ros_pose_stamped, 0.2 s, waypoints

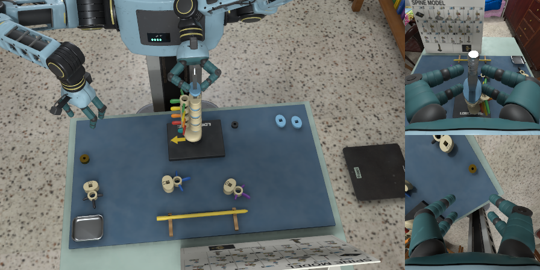R 369 -253 179, 0 0 -100, -57 -82 0, 57, tips 19 -37 131, 19 37 131, -19 37 131, -19 -37 131. L 399 48 280, 87 1 -50, 1 -100 0, 24, tips 18 20 109, 19 -20 109, -19 -22 110, -19 21 110. Base. Camera 1106 1 1219, -53 5 -85, 8 100 1
right_pose: {position: {x: 0.3688, y: -0.2530, z: 0.1794}, orientation: {x: 0.954, y: -0.299, z: -0.001, w: 0.000}}
right_gripper: {position: 0.0572}
right_thumb: {thumb_x: 0.0186, thumb_y: -0.0368, thumb_z: 0.1311}
right_index: {index_x: 0.0186, index_y: 0.0366, index_z: 0.1310}
right_middle: {middle_x: -0.0186, middle_y: 0.0373, middle_z: 0.1309}
right_ring: {ring_x: -0.0186, ring_y: -0.0374, ring_z: 0.1312}
left_pose: {position: {x: 0.3986, y: 0.0481, z: 0.2801}, orientation: {x: -0.866, y: -0.005, z: -0.499, w: 0.001}}
left_gripper: {position: 0.0237}
left_thumb: {thumb_x: 0.0184, thumb_y: 0.0197, thumb_z: 0.1092}
left_index: {index_x: 0.0186, index_y: -0.0202, index_z: 0.1088}
left_middle: {middle_x: -0.0186, middle_y: -0.0220, middle_z: 0.1097}
left_ring: {ring_x: -0.0186, ring_y: 0.0214, ring_z: 0.1097}
base: {forward: 0.0000, left: 0.0000, turn_left: 0.000}

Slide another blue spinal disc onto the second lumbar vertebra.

right_pose: {position: {x: 0.3690, y: -0.2529, z: 0.1793}, orientation: {x: 0.954, y: -0.299, z: -0.001, w: 0.000}}
right_gripper: {position: 0.0577}
right_thumb: {thumb_x: 0.0186, thumb_y: -0.0367, thumb_z: 0.1310}
right_index: {index_x: 0.0186, index_y: 0.0373, index_z: 0.1309}
right_middle: {middle_x: -0.0186, middle_y: 0.0376, middle_z: 0.1310}
right_ring: {ring_x: -0.0186, ring_y: -0.0373, ring_z: 0.1312}
left_pose: {position: {x: 0.3984, y: 0.0482, z: 0.2530}, orientation: {x: -0.867, y: -0.004, z: -0.498, w: 0.000}}
left_gripper: {position: 0.0238}
left_thumb: {thumb_x: 0.0184, thumb_y: 0.0196, thumb_z: 0.1089}
left_index: {index_x: 0.0186, index_y: -0.0204, index_z: 0.1089}
left_middle: {middle_x: -0.0186, middle_y: -0.0111, middle_z: 0.1039}
left_ring: {ring_x: -0.0186, ring_y: 0.0105, ring_z: 0.1037}
base: {forward: 0.0002, left: 0.0000, turn_left: 0.000}
